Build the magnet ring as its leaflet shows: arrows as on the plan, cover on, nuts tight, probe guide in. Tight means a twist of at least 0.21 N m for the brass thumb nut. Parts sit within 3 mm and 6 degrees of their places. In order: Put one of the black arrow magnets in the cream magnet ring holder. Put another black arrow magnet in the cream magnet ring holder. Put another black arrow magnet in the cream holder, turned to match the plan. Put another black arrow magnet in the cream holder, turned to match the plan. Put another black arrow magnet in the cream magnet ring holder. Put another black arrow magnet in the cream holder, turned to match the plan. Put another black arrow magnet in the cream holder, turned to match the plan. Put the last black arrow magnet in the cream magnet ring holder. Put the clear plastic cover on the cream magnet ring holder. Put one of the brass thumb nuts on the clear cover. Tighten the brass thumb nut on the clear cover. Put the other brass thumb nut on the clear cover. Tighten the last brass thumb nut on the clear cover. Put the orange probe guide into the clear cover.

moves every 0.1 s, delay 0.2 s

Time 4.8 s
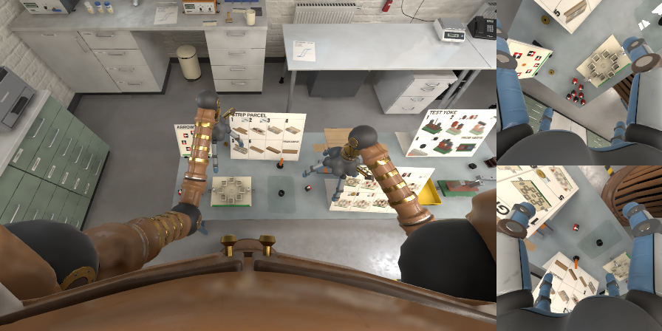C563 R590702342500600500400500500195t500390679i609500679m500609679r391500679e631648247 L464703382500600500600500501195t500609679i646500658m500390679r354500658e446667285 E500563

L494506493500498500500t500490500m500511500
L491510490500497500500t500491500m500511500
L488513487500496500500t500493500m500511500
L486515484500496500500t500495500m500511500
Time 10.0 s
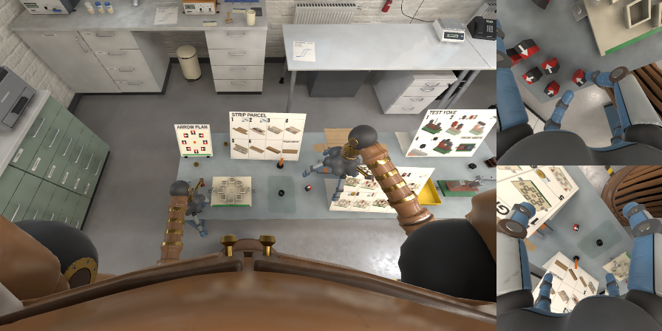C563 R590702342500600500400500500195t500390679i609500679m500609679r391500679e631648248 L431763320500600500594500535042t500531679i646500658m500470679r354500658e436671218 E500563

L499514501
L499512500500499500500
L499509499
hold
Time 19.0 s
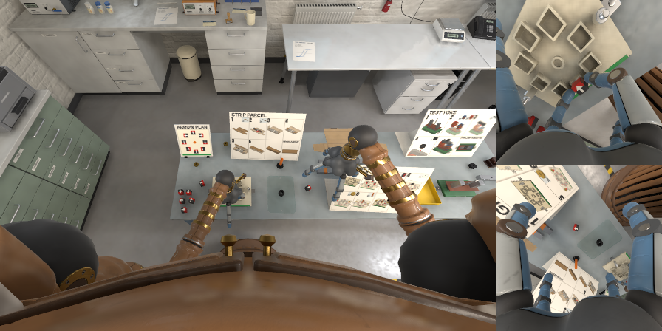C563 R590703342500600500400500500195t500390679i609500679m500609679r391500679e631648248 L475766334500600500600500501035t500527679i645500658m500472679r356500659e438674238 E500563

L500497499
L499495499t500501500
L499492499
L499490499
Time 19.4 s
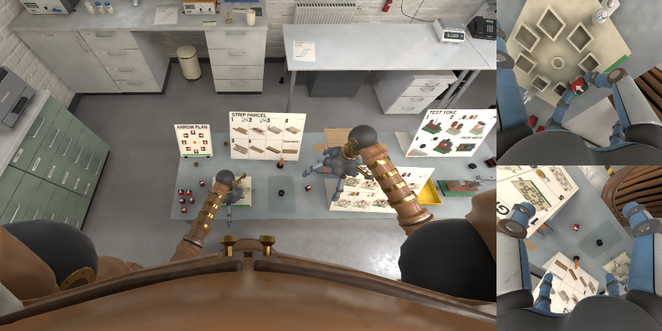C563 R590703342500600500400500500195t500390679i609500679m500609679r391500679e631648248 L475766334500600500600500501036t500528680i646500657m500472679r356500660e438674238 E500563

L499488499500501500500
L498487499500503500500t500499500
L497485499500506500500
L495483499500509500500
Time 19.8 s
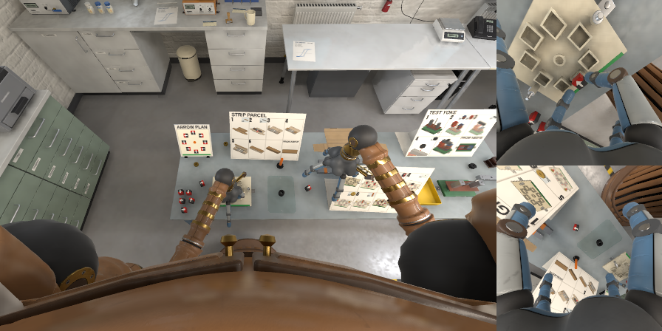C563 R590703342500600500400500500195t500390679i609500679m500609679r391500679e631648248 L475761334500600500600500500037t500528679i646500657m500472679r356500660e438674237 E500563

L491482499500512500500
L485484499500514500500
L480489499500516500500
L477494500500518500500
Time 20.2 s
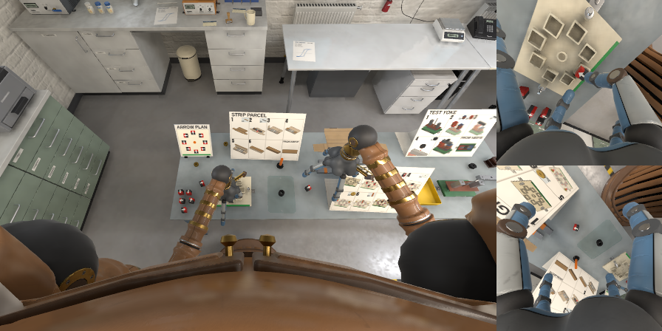C563 R590703342500600500400500500195t500390679i609500679m500609679r391500679e631648248 L472754334500600501599500484036t500527679i646500657m500472679r356500660e437674235 E500563

L474497499499518500500
L474499498499518500500
L475500499500518500500t500499500m500502500
L475500499500518501500
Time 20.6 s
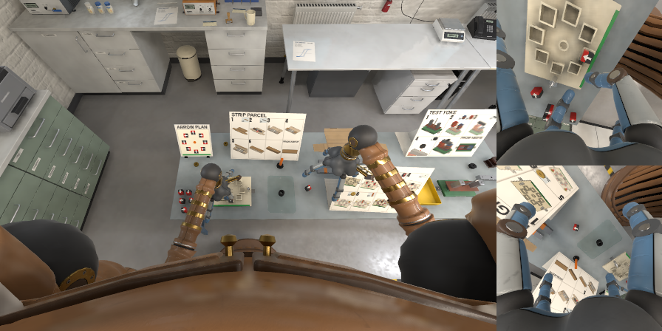C563 R590703342500600500400500500195t500390679i609500679m500609679r391500679e631648248 L461751334501600500589499454036t500527679i646500657m500472679r356500660e435673232 E500563

L475500499500518501500t500498499m500503499r498500498
L475500499501518500500t500499500m500501500r497500497
L474500499501518500500t500499500m500501500
L474499498500517500500r496500496
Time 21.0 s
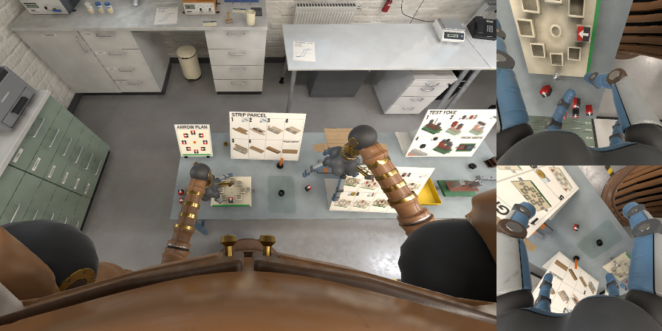C563 R590703342500600500400500500195t500390679i609500679m500609679r391500679e631648248 L450751334501600500572500431032t500526679i646500657m500475679r357500660e434673230 E500563

L474499498500517501500
L474500498500518501500
L475500498500518500500r497500497
L475499499500518500500
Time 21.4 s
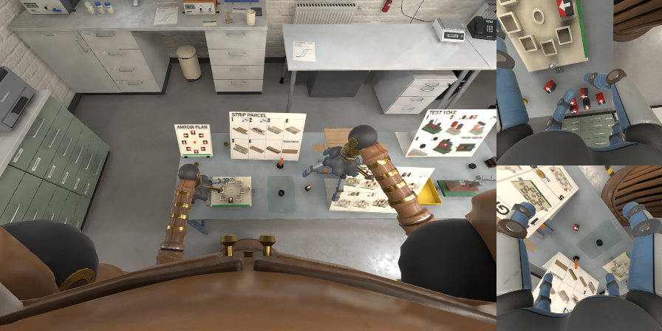C563 R590703342500600500400500500195t500390679i609500679m500609679r391500679e631648248 L440751333500600500553500415031t500525679i646500657m500475679r357500660e433673229 E500563

L475500499500518501500
L475502499500518501500r497500497
L477504498500518500500
L480507498500518500500
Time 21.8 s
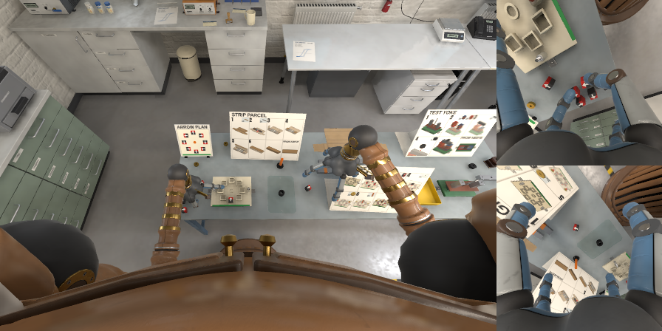C563 R590703342500600500400500500195t500390679i609500679m500609679r391500679e631648248 L429751333500600500527500404031t500525679i646500657m500475679r358500661e431673229 E500563

L484510499500517501500r497500497
L489512499500516500500
L493512499501514500500r497500497
L496511499501511500500r497500497
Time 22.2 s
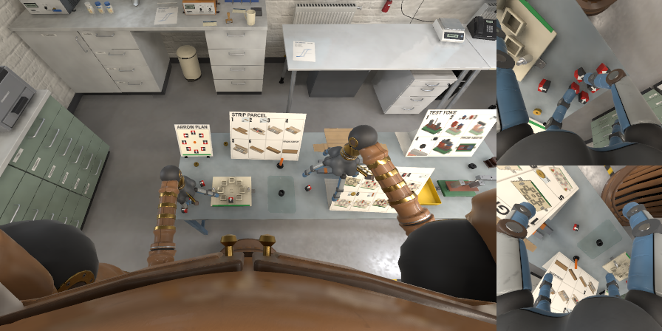C563 R590703342500600500400500500195t500390679i609500679m500609679r391500679e631648248 L422755333500600500499500400031t500525679i646500657m500475679r359500662e430673230 E500563

L497509499500508501500r497500497
L498507499500505501500r494500494
L499505499500503500500
L499503499
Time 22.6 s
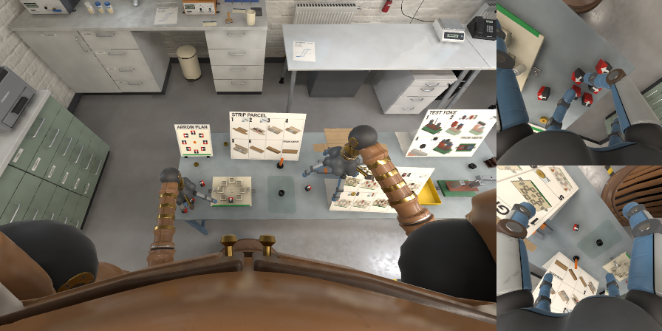C563 R590703342500600500400500500195t500390679i609500679m500609679r391500679e631648248 L420760333500600500483500402031t500525679i646500657m500475679r361500664e430673231 E500563

L500502499
hold
hold
hold
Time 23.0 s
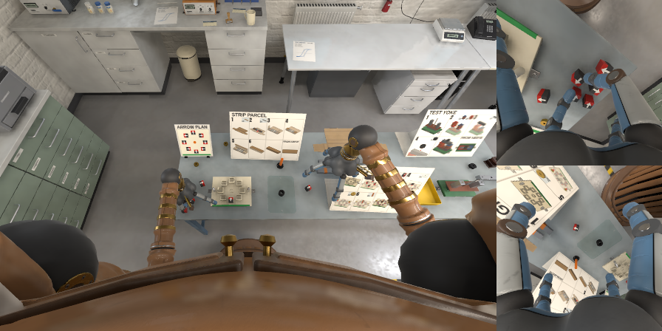C563 R590703342500600500400500500195t500390679i609500679m500609679r391500679e631648248 L420761333500600500482500402031t500525679i646500657m500475679r360500663e430673231 E500563

L499501499
L500503500501500500500
L501504500
L500505500
L500505500
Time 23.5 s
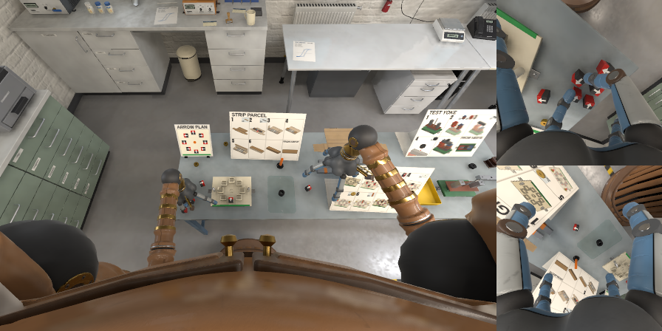C563 R590703342500600500400500500195t500390679i609500679m500609679r391500679e631648248 L420763333500600500482500402031t500525679i646500657m500475679r360500663e430673231 E500563

L500505500
L500505500
L499505499
L499505499
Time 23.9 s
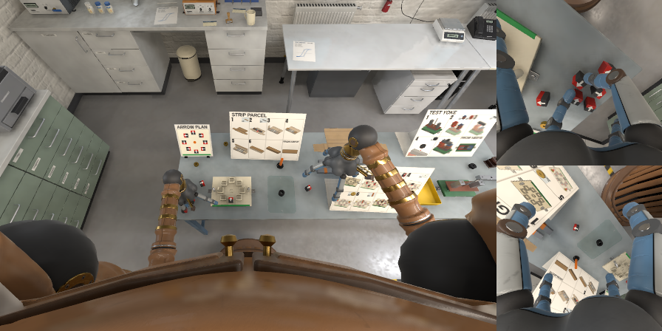C563 R590703342500600500400500500195t500390679i609500679m500609679r391500679e631648248 L421765333500600500482500402031t500525679i646500657m500475679r360500663e430673231 E500563

L499505499
L499505499
L499505499
L499504499
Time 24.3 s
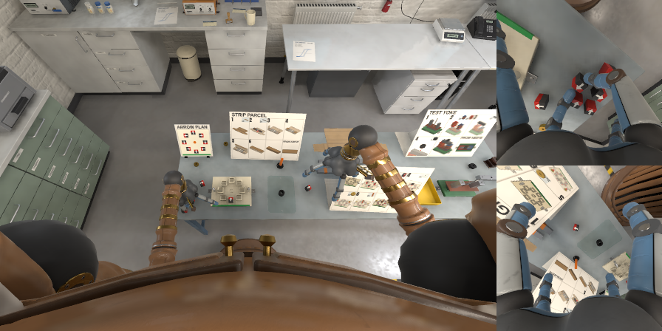C563 R590703342500600500400500500195t500390679i609500679m500609679r391500679e631648248 L421768333500600500482500402031t500525679i646500657m500475679r360500663e430673232 E500563

hold
hold
hold
L500500499t500495500m500505500
hold
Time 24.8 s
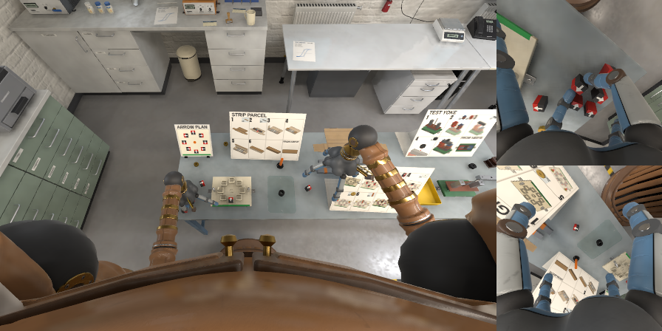C563 R590703342500600500400500500195t500390679i609500679m500609679r391500679e631648248 L421769333500600500482500402031t500525679i646500657m500475679r360500663e430673232 E500563

Lt500495500m500505500
Lt500494500m500506500
Lt500494497i499500501m500509496r495500495
Lt500483489i496500504m500525484r498500498
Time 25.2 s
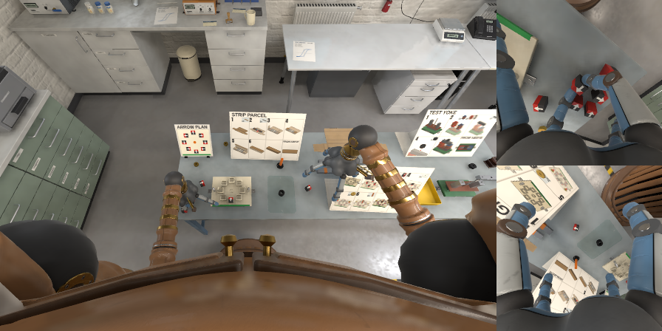C563 R590703342500600500400500500195t500390679i609500679m500609679r391500679e631648248 L421769333500600501482500402022t500521680i646500657m500479680r360500663e430673232 E500563

Lt500473481i492500506m500538471r501500501
Lt500471480i492500507m500540468r505500503
Lt500471480i492500506m500541468r505500504
Li492500506r505500504
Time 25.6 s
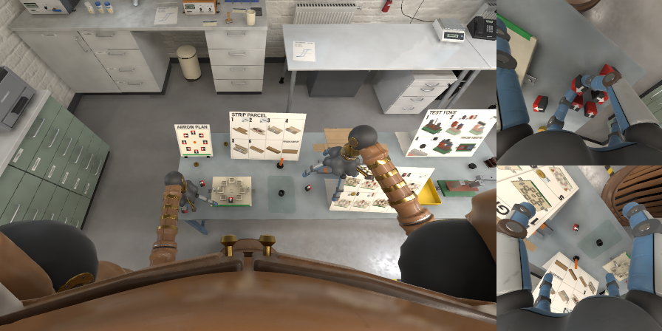C563 R590703342500600500400500500195t500390679i609500679m500609679r391500679e631648248 L421769333500600500482500402018t500519678i640500663m500481678r362500665e430673232 E500563

Li492500506r502500502
Lr502500501
hold
L499499500
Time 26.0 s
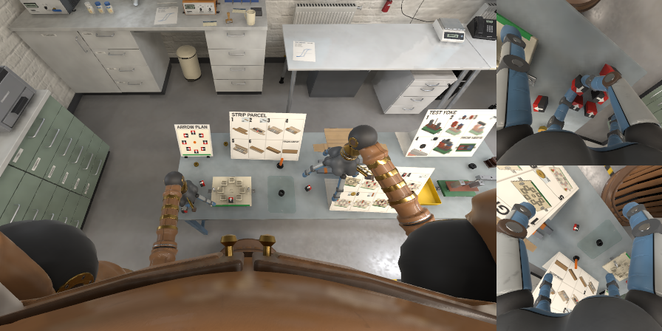C563 R590703342500600500400500500195t500390679i609500679m500609679r391500679e631648248 L421769333500600501482501402018t500519678i629500671m500481678r370500670e430673232 E500563

L499497500i499500500r498500499
L499493499
L499488499
L499484499500499500500i495500503e496499497
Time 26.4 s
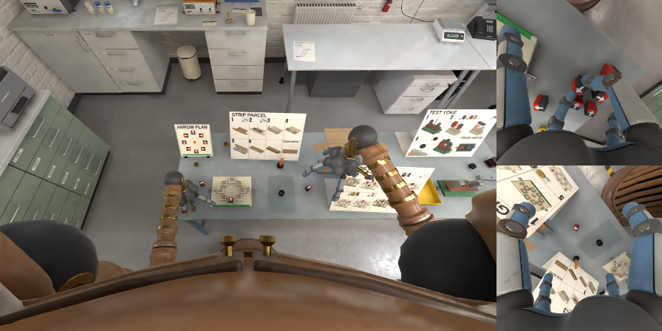C563 R590703342500600500400500500195t500390679i609500679m500609679r391500679e631648248 L421767333500600501482501402018t500519678i628500671m500481678r374500673e430673232 E500563

L500480499i493500504
L502476500
L504472502500499500500
L512475507500498500500i497500501
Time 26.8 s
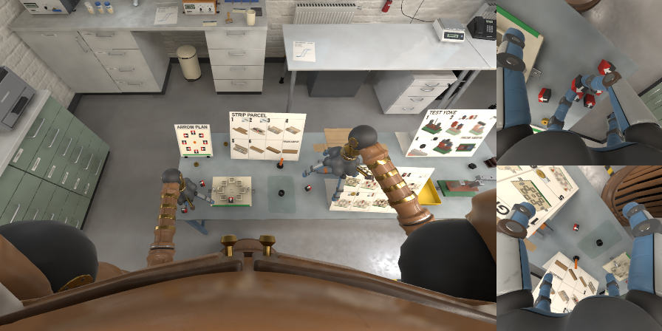C563 R590703342500600500400500500195t500390679i609500679m500609679r391500679e631648248 L421760333500600501483501402018t500519678i623500674m500481678r372500672e429673231 E500563

L523483513500498499500
L531491517500497499500i497500501
L533496518500497500500i496500501
L534498518499497500500
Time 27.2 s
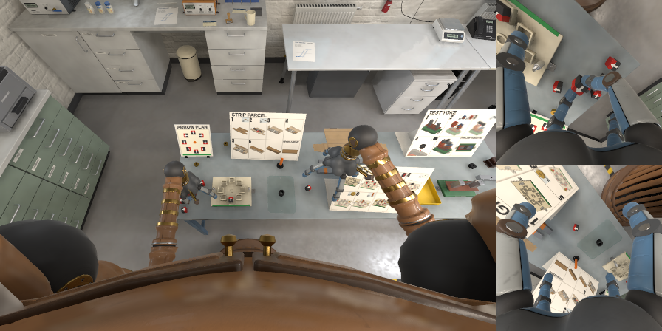C563 R590703342500600500400500500195t500390679i609500679m500609679r391500679e631648248 L429751338500600501486501401018t500519678i619500676m500481678r372500672e430673233 E500563

L534499519500497500500
L533499519500497500500
L533498518500497499500
L533498518500498499500
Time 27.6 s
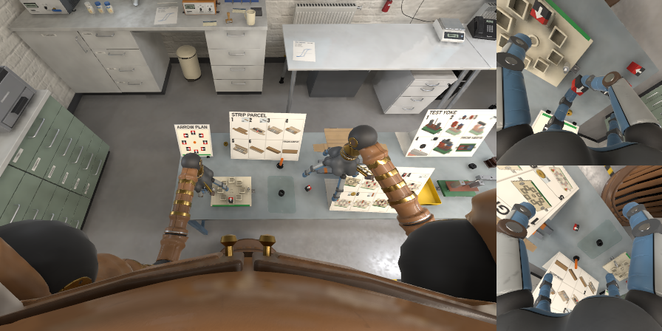C563 R590703342500600500400500500195t500390679i609500679m500609679r391500679e631648248 L446751348499600500491500400018t500519678i615500677m500481678r372500672e435674244 E500563

L533499518501498500500
L533499518501497500500
L532498518500497499500
L531501517500497499500
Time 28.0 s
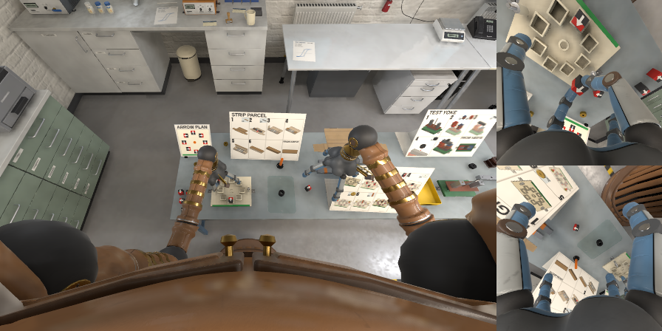C563 R590703342500600500400500500195t500390679i609500679m500609679r391500679e631648248 L461750356499600501495501400018t500519678i616500677m500481678r372500672e440674254 E500563

L528506515
L521512511501498500500
L512517506
L504518502500499499500
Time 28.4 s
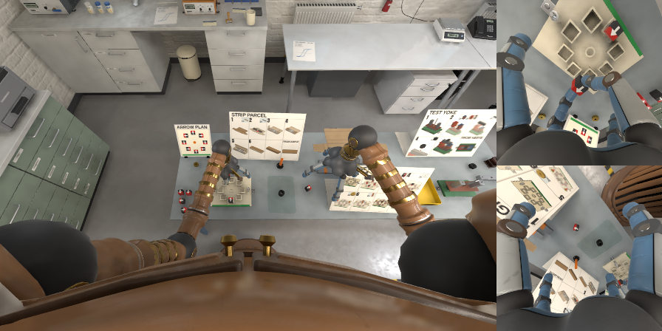C563 R590703342500600500400500500195t500390679i609500679m500609679r391500679e631648247 L473753363500600500499500400018t500519678i616500677m500481678r372500672e444673261 E500563

L500516500
L499511499
L499507499501500500500
L499503499
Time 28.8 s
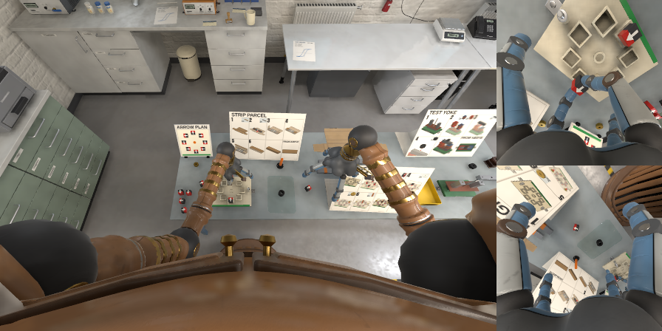C563 R590703342500600500400500500195t500390679i609500679m500609679r391500679e631648247 L475761364500600500500500400018t500519678i616500677m500481678r372500672e446673265 E500563

hold
hold
hold
hold
hold
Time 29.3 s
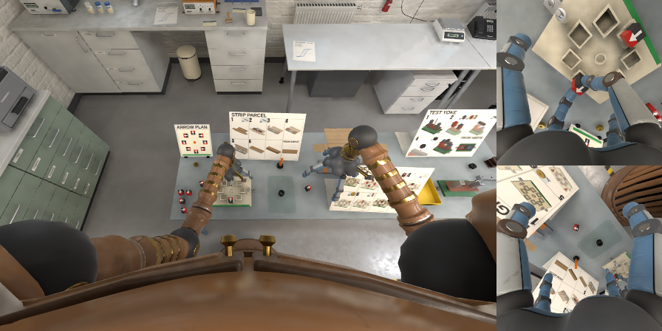C563 R590703342500600500400500500195t500390679i609500679m500609679r391500679e631648247 L475762364500600501500501400018t500519678i616500677m500481678r372500672e446673265 E500563

L500501498
L501502497
L501501498
hold
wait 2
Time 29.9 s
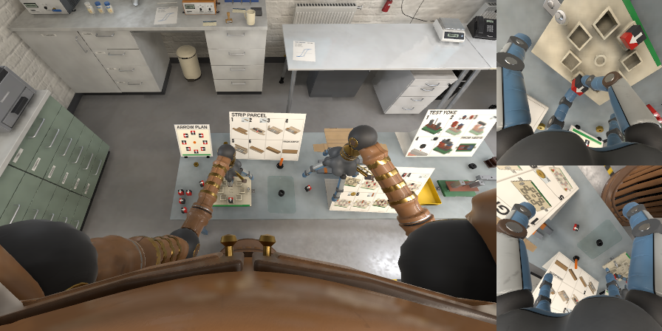C563 R590703342500600500400500500195t500390679i609500679m500609679r391500679e631648247 L476763364500600501500501400018t500519678i616500677m500481678r372500672e446673265 E500563

hold
L499500499
L499501499
L500502499
L500502499
L499503499
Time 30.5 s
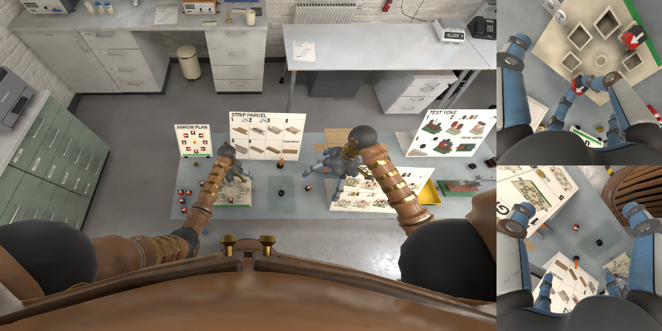C563 R590703342500600500400500500195t500390679i609500679m500609679r391500679e631648247 L476763364500600501500501400018t500519678i616500677m500481678r372500672e446673265 E500563

L499504499
L499504499
L499503499
hold
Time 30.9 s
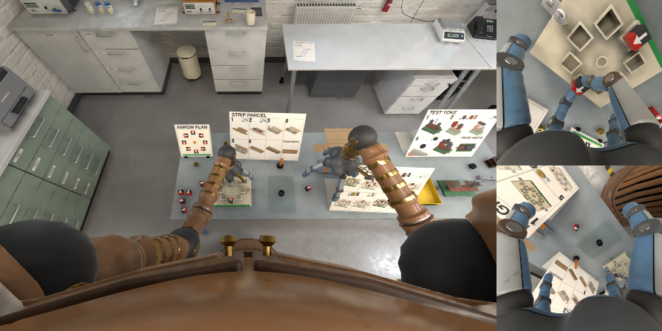C563 R590703342500600500400500500195t500390679i609500679m500609679r391500679e631648247 L476765364500600501500501400018t500519678i616500677m500481678r372500672e446672266 E500563

L499500499501500500500
hold
hold
hold
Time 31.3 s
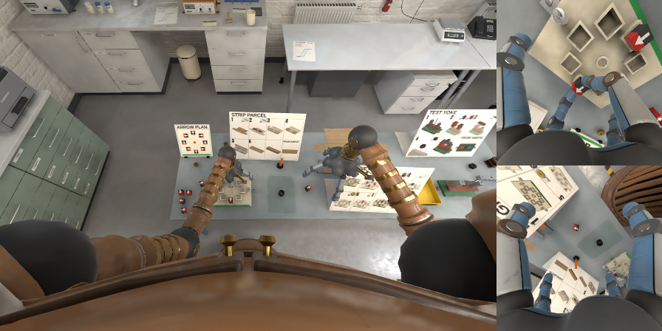C563 R590703342500600500400500500195t500390679i609500679m500609679r391500679e631648247 L476766364500600501500501400018t500519678i616500677m500481678r372500672e446672265 E500563

Lt500485491m501523486
Lt500499500m500501500r499500500
Lt500501500m500499500
Lt500501500m500499500
Lt500501499m500499499r499500500
Lt500502499i502500499m500498499
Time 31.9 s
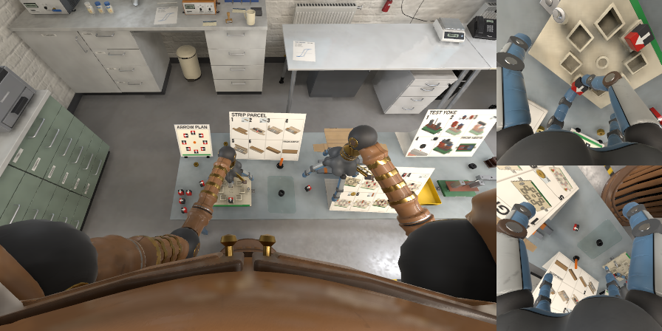C563 R590703342500600500400500500195t500390679i609500679m500609679r391500679e631648247 L476766364500600501500501400022t500521679i616500677m500479680r373500672e446673265 E500563

Lt500503499m500497499
Lt500502500
Li513500494r492500495
Li520500489r490500493
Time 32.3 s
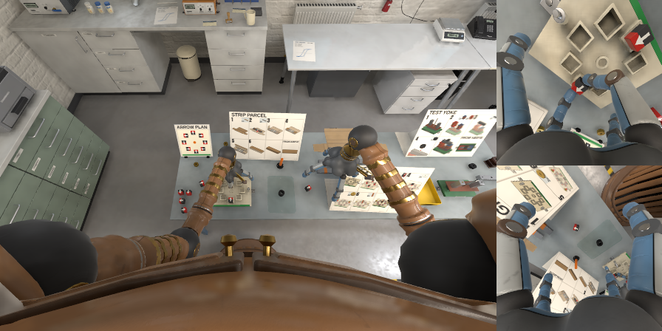C563 R590703342500600500400500500195t500390679i609500679m500609679r391500679e631648247 L476766364500600501500501400026t500523678i617500676m500477678r373500672e446673265 E500563

Lr485500489
Li515500489r488500490
Lt500501500i511500492r494500495
Li508500494r495500496
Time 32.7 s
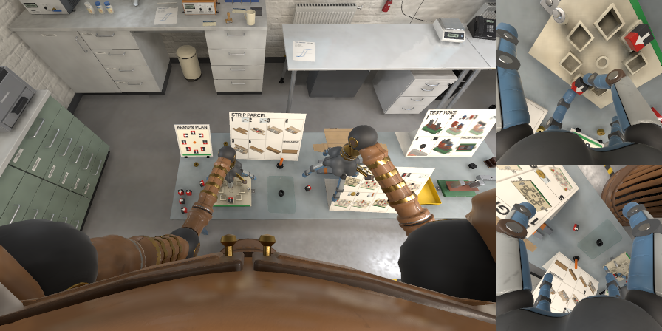C563 R590703342500600500400500500195t500390679i609500679m500609679r391500679e631648247 L476766364500600501500501400029t500524678i634500667m500476678r363500666e446673265 E500563

L500499499
L500497499i501500499m500500501r495500496
L499496499
L499495499i502500498
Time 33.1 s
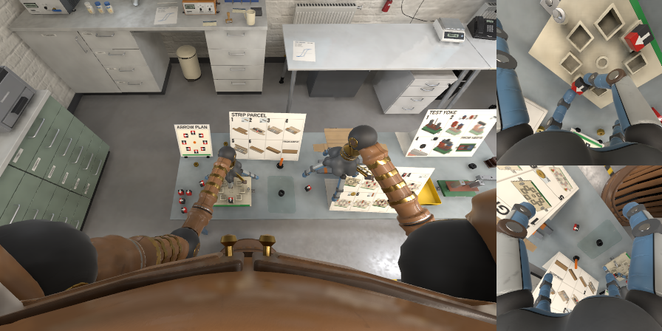C563 R590703342500600500400500500195t500390679i609500679m500609679r391500679e631648247 L476766364500600501500501400030t500525678i645500659m500476678r356500660e446673265 E500563

L499494499i503500497r498500498
L499492499
L499490499500499500500
L499489499500497500500
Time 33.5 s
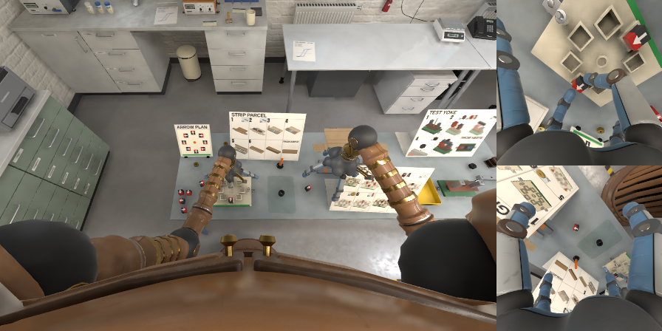C563 R590703342500600500400500500195t500390679i609500679m500609679r391500679e631648247 L476764364500600501500501400030t500525678i644500660m500475679r356500659e446673265 E500563

L499489498500495500500
L498488498500492500500
L496486499499489500500
L493486499499487500500
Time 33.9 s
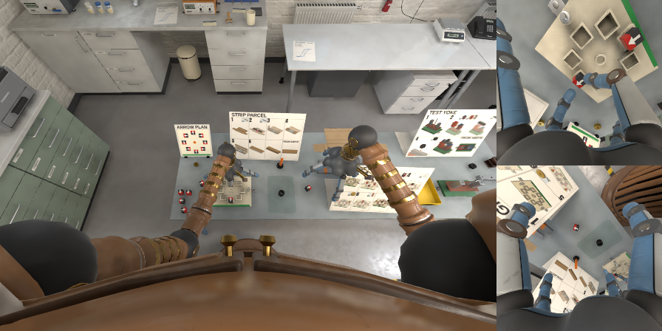C563 R590703342500600500400500500195t500390679i609500679m500609679r391500679e631648247 L476759364500600501505501400030t500525678i643500660m500475679r356500659e445673264 E500563

L490487498500485500500
L486489497500484500500
L483491497500483500500
L482494498500482500500
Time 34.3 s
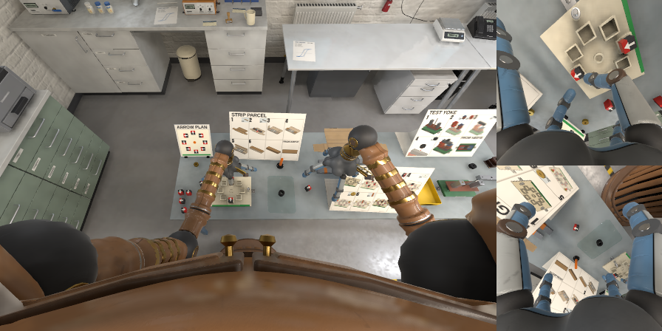C563 R590703342500600500400500500195t500390679i609500679m500609679r391500679e631648247 L473753363499600501528501404030t500525678i643500660m500475679r356500659e444673262 E500563

L482497498500482500500
L482499497500483500500m500499500
L481500497500483500500
L481499497500483500500
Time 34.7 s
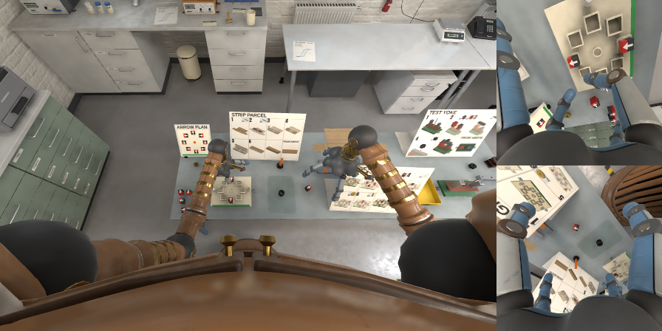C563 R590703342500600500400500500195t500390679i609500679m500609679r391500679e631648248 L466751363499600501550501413030t500525678i643500660m500475679r356500659e443673261 E500563

L481499497500483500500
L481499497500482500500
L482499497500482500500
L482500497500483500500
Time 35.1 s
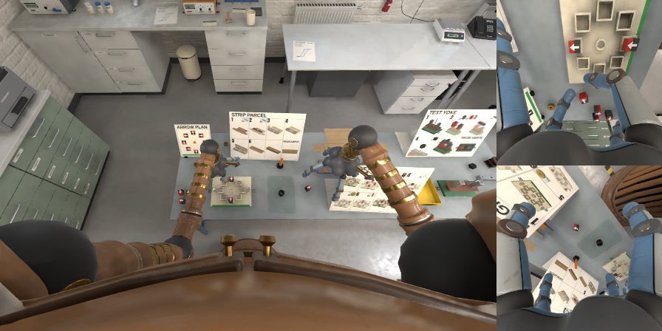C563 R590703342500600500400500500195t500390679i609500679m500609679r391500679e631648247 L457751362499600500574501433031t500525678i643500660m500475679r356500659e441674258 E500563

L481500497500483500500
L481500497500482500500
L481500497500482500500
L481500496500483500500
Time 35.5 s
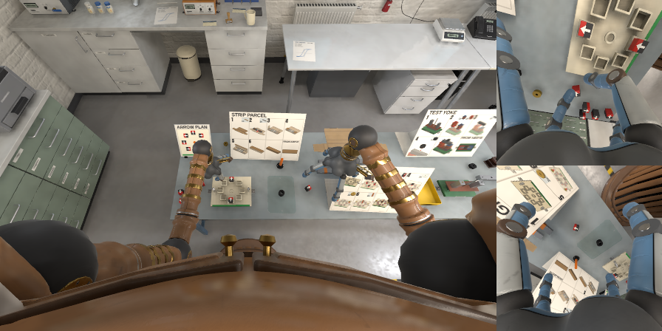C563 R590703342500600500400500500195t500390679i609500679m500609679r391500679e631648248 L450751361499600500588501452031t500525678i643500660m500475679r356500659e440674257 E500563

L482499496500483500500
L483500497500483500500
L482503497500483500500
L483505497500482500500
